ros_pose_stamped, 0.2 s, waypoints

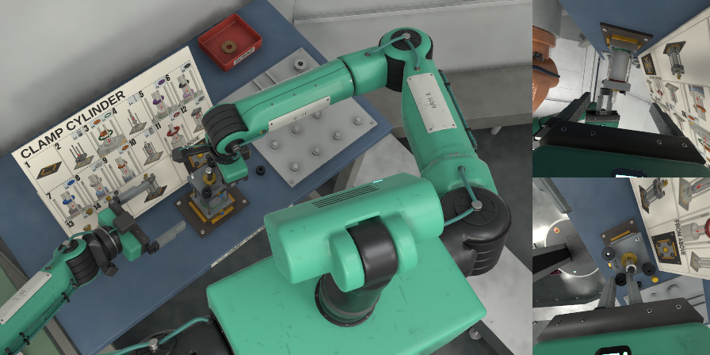R 461 -15 150, 0 0 -100, 100 -4 0, 20. L 464 134 138, 26 -94 -21, 96 26 0, 110. Base. Camera -90 230 1436, 36 -22 -91, -46 -89 4
right_pose: {position: {x: 0.4607, y: -0.0149, z: 0.1497}, orientation: {x: -0.720, y: -0.694, z: 0.000, w: 0.002}}
right_gripper: {position: 0.0196}
left_pose: {position: {x: 0.4638, y: 0.1341, z: 0.1376}, orientation: {x: 0.471, y: 0.617, z: -0.383, w: 0.500}}
left_gripper: {position: 0.1095}
base: {forward: 0.0000, left: 0.0000, turn_left: 0.000}

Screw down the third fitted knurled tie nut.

right_pose: {position: {x: 0.4615, y: -0.0148, z: 0.1500}, orientation: {x: -0.731, y: -0.683, z: -0.002, w: -0.001}}
right_gripper: {position: 0.0109}
left_pose: {position: {x: 0.4639, y: 0.1340, z: 0.1376}, orientation: {x: 0.471, y: 0.617, z: -0.383, w: 0.500}}
base: {forward: 0.0000, left: 0.0002, turn_left: 0.000}
